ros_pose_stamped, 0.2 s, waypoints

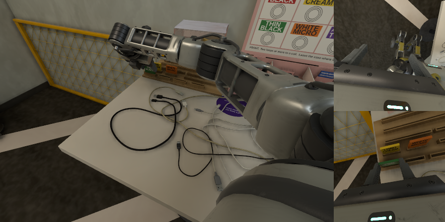R 630 -393 51, 27 -59 -76, -91 -42 0, 49. L 233 330 412, 0 0 -100, 0 -100 0, 110. Base. Head -40 42. Camera 104 -54 363, 57 -48 -67, -64 -77 0
right_pose: {position: {x: 0.6297, y: -0.3925, z: 0.0511}, orientation: {x: 0.791, y: -0.506, z: 0.289, w: 0.186}}
right_gripper: {position: 0.0490}
left_pose: {position: {x: 0.2334, y: 0.3298, z: 0.4124}, orientation: {x: 1.000, y: 0.001, z: 0.001, w: 0.001}}
left_gripper: {position: 0.1100}
base: {forward: 0.0000, left: 0.0000, turn_left: 0.000}
head: {pan: -0.696, tilt: 0.733}

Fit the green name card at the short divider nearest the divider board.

right_pose: {position: {x: 0.6296, y: -0.3924, z: 0.0521}, orientation: {x: 0.791, y: -0.506, z: 0.289, w: 0.186}}
right_gripper: {position: 0.0390}
left_pose: {position: {x: 0.2334, y: 0.3299, z: 0.4123}, orientation: {x: 1.000, y: 0.001, z: 0.001, w: 0.001}}
base: {forward: -0.0001, left: 0.0001, turn_left: 0.000}
